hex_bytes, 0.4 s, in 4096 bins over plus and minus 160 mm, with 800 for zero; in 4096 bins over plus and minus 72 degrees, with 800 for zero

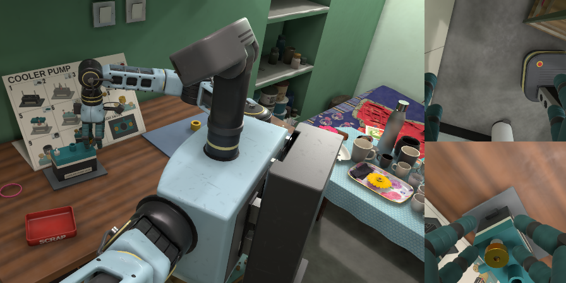R -289 696 1017, -1 100 1, 12 1 -99, 36, tips 18 -26 131, 19 26 131, -19 26 131, -19 -26 131. L -400 590 313, 0 100 0, 44 0 90, 112, tips 19 66 131, 19 -66 131, -19 -66 131, -19 66 131. Base. Camera 811, 6 55 84, 99 -11 0

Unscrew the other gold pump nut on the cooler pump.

7C38A68008057FEC67AD5800800800800800800800800800800800800800800800800800800000800800800800800800800800800800800800800800800
